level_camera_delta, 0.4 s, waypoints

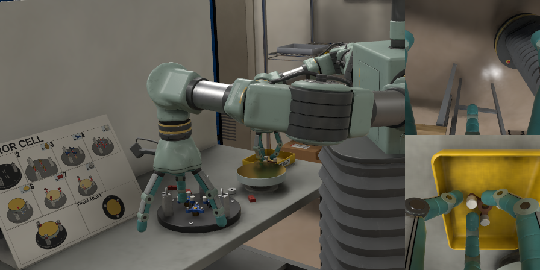R 177 621 1891, 0 100 0, 33 0 -94, 27, tips 0 -22 147, 18 11 147, -19 11 147. L -65 434 1010, 0 100 0, -2 0 100, 142, tips 0 82 147, 71 -41 147, -71 -41 147. Base. Camera 647, -2 27 96, 100 6 0

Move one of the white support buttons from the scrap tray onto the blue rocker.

R500501499500500500489t500506500i495498500m504498500 L500500500500500500500 B500500500
